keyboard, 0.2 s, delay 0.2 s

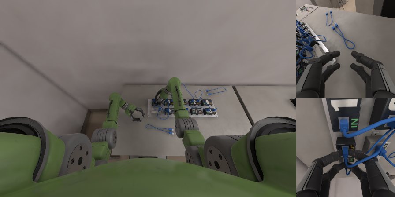R 85 768 422, -39 92 -1, -2 -2 -100, 7, tips 18 -12 145, 18 11 146, -18 4 145, -18 -7 145. L -58 781 264, 70 63 -35, -65 34 -69, 27, tips 19 21 147, 18 -22 146, -18 -22 146, -18 21 147. Base. Head 0 60. Camera 839, 0 87 49, 100 0 0

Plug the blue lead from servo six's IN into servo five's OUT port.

R> z23 thumb 0 -1 0 index 0 2 0 middle 0 5 0 L> x1
